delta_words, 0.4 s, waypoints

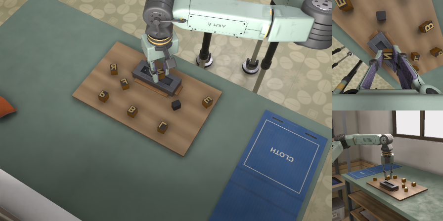R -7 839 591, 0 100 0, -93 0 -37, 23. Camera 926, 1 88 48, 100 -1 0

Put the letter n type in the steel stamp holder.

R right 20 down 1 near 1 ccw 17 close 5
